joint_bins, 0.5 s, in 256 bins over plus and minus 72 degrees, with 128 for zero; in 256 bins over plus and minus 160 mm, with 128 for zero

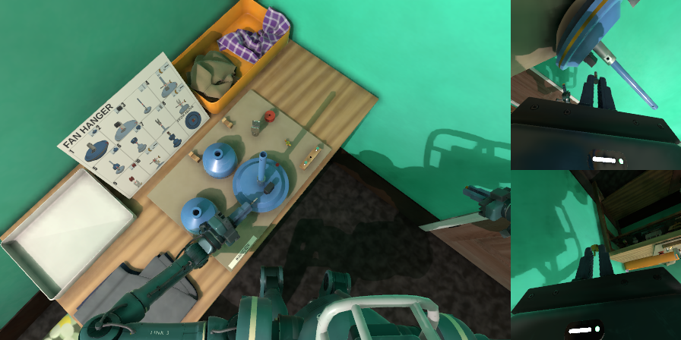R joints 47 86 -54 90 -66 48 -40, 501 -464 94, 57 36 -74, -53 85 1, 12. L joints 52 98 -95 131 63 30 120, 380 260 117, 76 -65 -9, 39 33 86, 9. Torso joints 294. Base. Camera 210 221 1059, 30 2 -95, 8 -100 0

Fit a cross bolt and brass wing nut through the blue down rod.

128 128 128 128 128 128 128 0 129 117 128 119 141 134 116 1 128 128 128 128
